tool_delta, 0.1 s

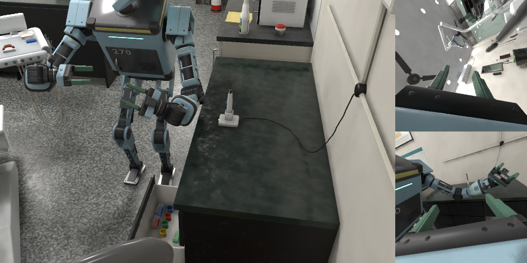R -453 745 1430, 99 7 14, 14 0 -99, 110. L -270 735 1263, -88 -47 1, -35 65 -68, 54. Camera 1432, 0 59 81, 100 0 0

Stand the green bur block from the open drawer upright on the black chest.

R500500500 L496532480506481483493
